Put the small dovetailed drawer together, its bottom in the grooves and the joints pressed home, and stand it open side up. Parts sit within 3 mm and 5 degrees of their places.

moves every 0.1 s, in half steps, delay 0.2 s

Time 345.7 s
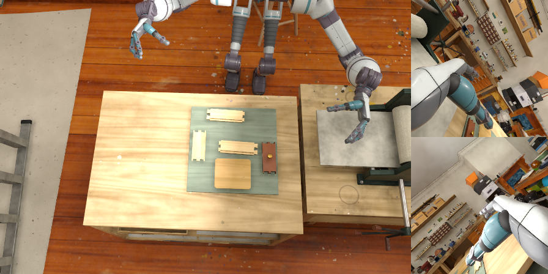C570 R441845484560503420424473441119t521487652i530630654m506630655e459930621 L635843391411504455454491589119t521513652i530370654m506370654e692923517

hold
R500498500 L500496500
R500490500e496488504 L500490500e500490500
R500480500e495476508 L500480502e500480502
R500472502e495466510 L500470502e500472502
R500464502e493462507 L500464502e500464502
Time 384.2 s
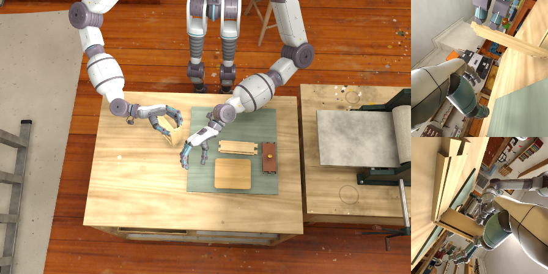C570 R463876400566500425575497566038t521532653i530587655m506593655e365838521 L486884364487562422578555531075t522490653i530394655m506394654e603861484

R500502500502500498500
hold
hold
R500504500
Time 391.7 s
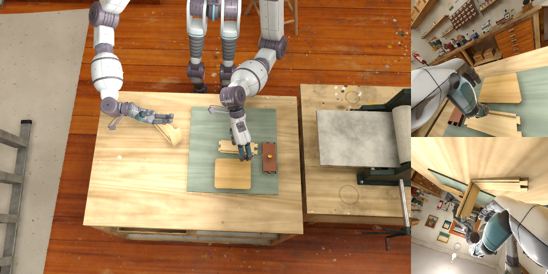C570 R451869413575436482565576500082t521507653i530609655m506610655e380857535 L537880378502597475453523585068t521487653i530398655m506398655e580877504

R498496496461502507500 L543498510510462505500e484496479
R498494498461500505500 L543496510508462505500e504488470
R500498500461500505500 L547500510508460505500e502490472
R500494496461502505500 L547498510508460505500
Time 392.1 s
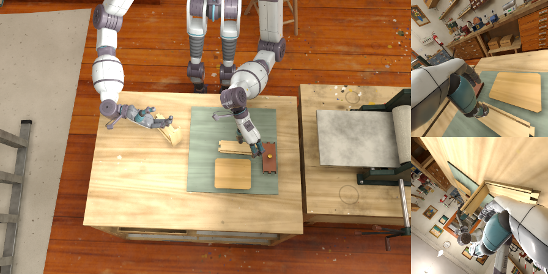C570 R450868413578437499561576477082t521507653i530609655m506610655e384860533 L547880380504598482430516570068t521487653i530398655m506398655e579876500

R500494498461502505500 L545500510510460505500
R498494498461502507500 L543500512510460505500
R498494498459502507500 L545502512510460505500
R500494498461502505500 L545504510508460503500
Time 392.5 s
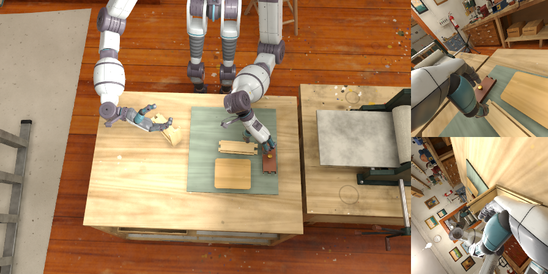C570 R450867413581443516557569456082t521507653i530609655m506610655e387862531 L557880383504599489412508547068t521487653i530398655m506398655e574875497

R500494498461500505500e509502487 L546506508508462503500e459496483
R498492498461500507500 L544508508508462505500e425500488
R498492498461502507500 L536522507508464505500e406500494
R498494500461502505500 L521540508508470503500e424498498
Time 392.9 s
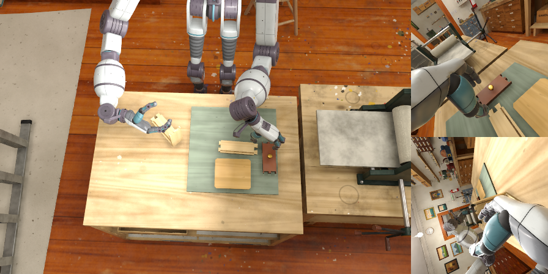C570 R450866413583454530554556437082t521507653i530609655m506610655e389862528 L566881385502600495402503521068t521487653i530398655m506398655e564875494

R498492500459502505500 L512542505504480500500
R500492500459502507500 L506534500502490498500
R502492500461500507500 L504522500
R500490500461500507500 L500508498
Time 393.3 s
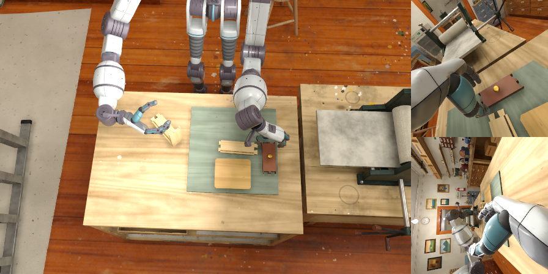C570 R450865413586468540550537422082t521507653i530609655m506610655e392863526 L570888387499600500400499503069t521487653i530397655m506398655e554875495

R498492500469502506500
L498500500
hold
hold
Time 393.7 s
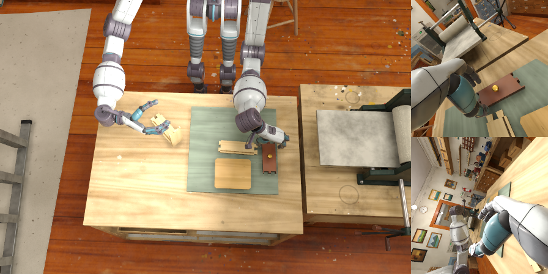C570 R450864414588483545548520415082t521507653i530609655m506610655e393864525 L571890386500600500400500502069t521487653i530397655m506398655e554875495

hold
hold
R500498500484500503500
R500494500467500505500
R500490500461500507500
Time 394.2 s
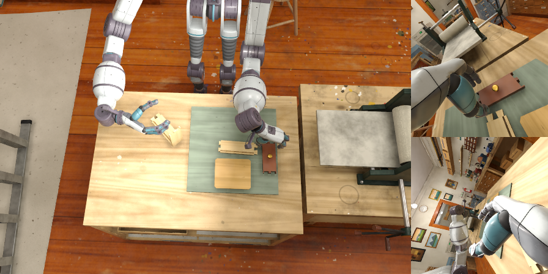C570 R450864414588483545548519414082t521507653i530609655m506610655e394864525 L571890386500600500400500502069t521487653i530397655m506398655e554875495

R500492502461502507500
R500492502461502507500
R500492504461502507500
R500492504459500507500
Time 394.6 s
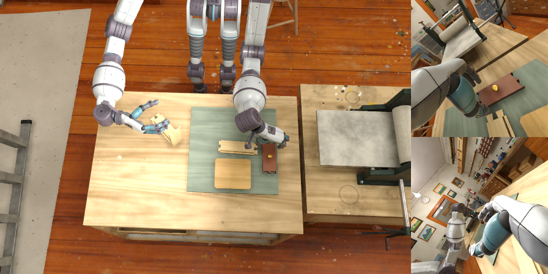C570 R450863414589501546546497411082t521507653i530609655m506610655e395865524 L571890386500600500400500502069t521487653i530397655m506398655e554875495

R500492504461500507500
R500492502461502507500
R500492502461502507500
R502492504461500509500
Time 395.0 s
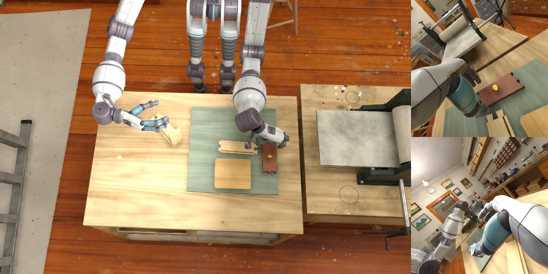C570 R450862415588519543546475415082t521507653i530609655m506610655e397866524 L571890386500600500400500502069t521487653i530397655m506398655e554875495

R502492504461500509500e498500502
R502492504461500509500
R500492504463502509500
R500492504463502509500
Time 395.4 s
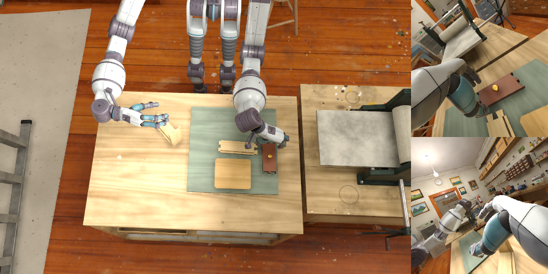C570 R450862415587536534548454425082t521507653i530609655m506610655e397867525 L571890386500600500400500502069t521487653i530397655m506398655e554875495

R500494506461500509500
R502494506461500509500
R502492506461500507500
R502494506461500507500
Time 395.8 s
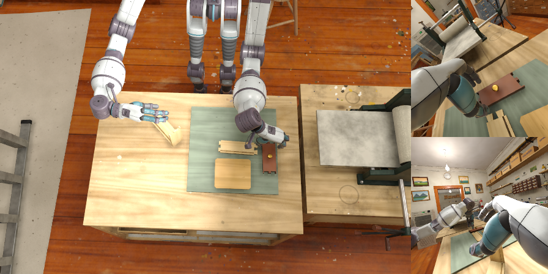C570 R450861415584550520551439440082t521507653i530609655m506610655e399868527 L571890386500600500400500502069t521487653i530397655m506398655e554875495

R500494506461500509500
R502494506463502511500
R502494506463502511500
R502496506463500511500
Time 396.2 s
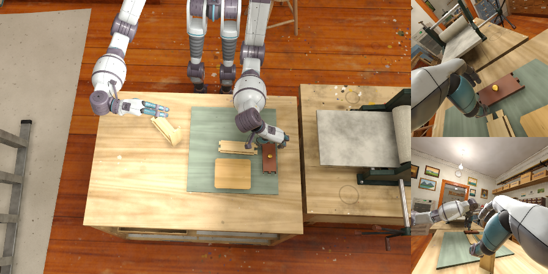C570 R450860416581559504555427459082t521507653i530609655m506610655e401869530 L571890386500600500400500502069t521487653i530397655m506398655e554875495

R502496506463500511500
R502494506463500511500
R502496506463500511500
R502496506461500511500
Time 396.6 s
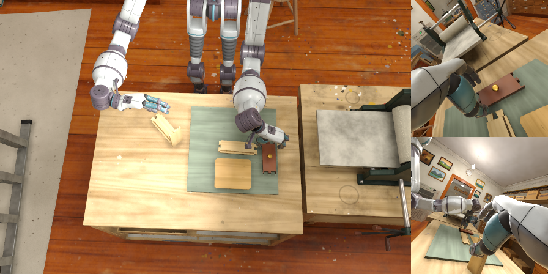C570 R450859417575564486561424479082t521507653i530609655m506610655e402871533 L571890386500600500400500502069t521487653i530397655m506398655e554875495

R501496508461500511500
R501496508463500511500
R502498506463500511500
R502498506463500511500
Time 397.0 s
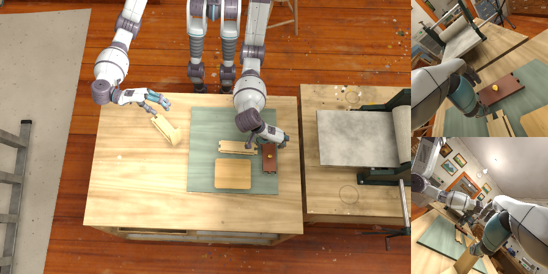C570 R450858417570564467568426500082t521507653i530609655m506610655e405873537 L571890386500600500400500502069t521487653i530397655m506398655e554875495

R502498506465500511500
R500500504473500510500
R500500502483500507500
R500500500492500501500
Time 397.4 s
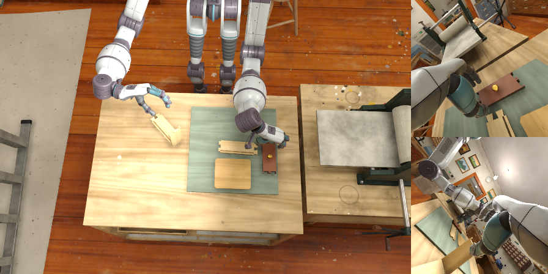C570 R450857418564559451574435518082t521507653i530609655m506610655e407874540 L571890386500600500400500502069t521487653i530397655m506398655e554875495

hold
hold
hold
L514514497499500512500
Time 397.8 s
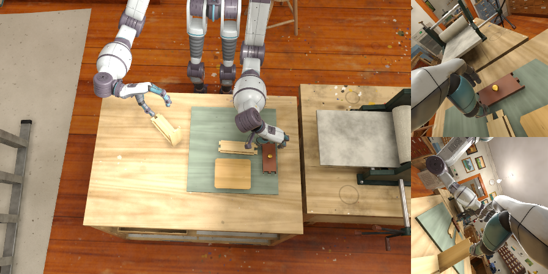C570 R450857418563557447575437522082t521507653i530609655m506610655e408874541 L571890386500600500400500502069t521487653i530397655m506398655e554875495

L525528494500500524500
L520534496501500518500
L508528497499500508500
L500524500
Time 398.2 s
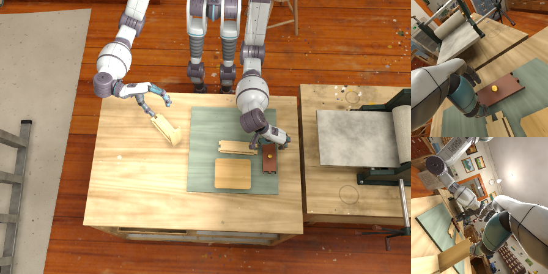C570 R450857418563557448575437521082t521507653i530609655m506610655e408874541 L573894386490599500401490502069t521487653i530397655m506398655e554875495

L500518502
hold
L500504500
L500502498
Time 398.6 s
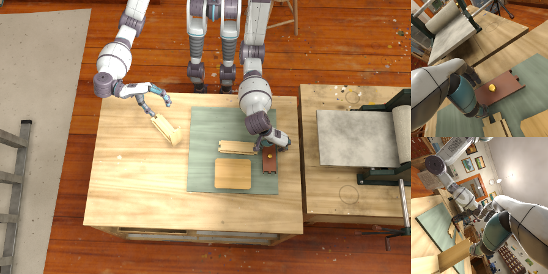C570 R450857418563557448575437521082t521507653i530609655m506610655e408874541 L573899386488599500401488502069t521487653i530397655m506398655e554876496

hold
hold
hold
L502500500
